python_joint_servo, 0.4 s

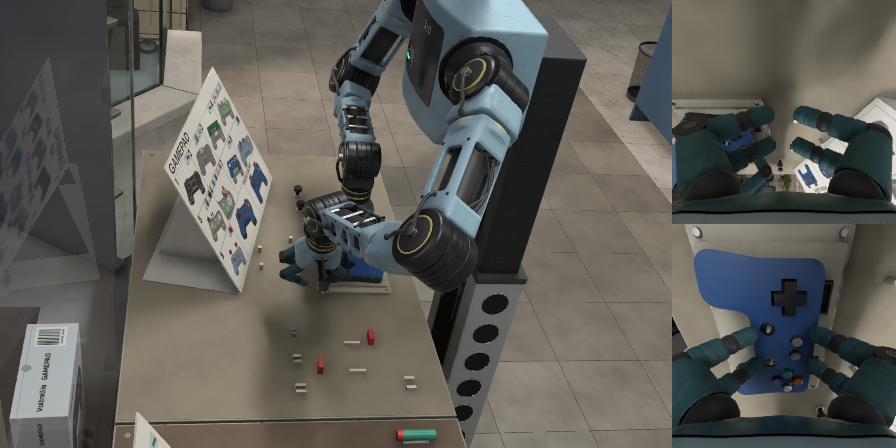R joints 20 20 -86 110 21 -92 86, 195 2 32, 0 0 -100, 100 1 0, 47, tips 19 -31 115, 19 32 115, -19 32 115, -19 -32 115. L joints 39 57 -90 120 49 -50 -112, 283 116 52, 0 -35 -94, 100 -1 1, 16, tips 19 16 109, 19 -16 109, -19 -16 109, -19 16 109. Torso joints 892. Base. Camera 520 1326 1069, -18 -79 -58, -98 13 12
right.servo_j([0.347, 0.345, -1.495, 1.922, 0.369, -1.600, 1.495])
right.gripper.move(0.047)
right.move_thumb(0.019, -0.031, 0.115)
right.move_index(0.019, 0.032, 0.115)
right.move_middle(-0.019, 0.032, 0.115)
right.move_ring(-0.019, -0.032, 0.115)
left.servo_j([0.680, 0.995, -1.573, 2.099, 0.863, -0.876, -1.949])
left.gripper.move(0.016)
left.move_thumb(0.019, 0.016, 0.109)
left.move_index(0.019, -0.016, 0.109)
left.move_middle(-0.019, -0.016, 0.109)
left.move_ring(-0.019, 0.016, 0.109)
torso.move(0.892)
base.move(0.000, 0.000, 0.000)

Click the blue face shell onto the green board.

right.servo_j([0.357, 0.345, -1.511, 1.902, 0.375, -1.577, 1.502])
right.gripper.move(0.032)
right.move_thumb(0.019, -0.015, 0.108)
right.move_index(0.019, 0.009, 0.104)
right.move_middle(-0.019, 0.009, 0.104)
right.move_ring(-0.019, -0.009, 0.105)
left.servo_j([0.681, 0.996, -1.573, 2.100, 0.865, -0.877, -1.950])
left.move_middle(-0.019, -0.015, 0.108)
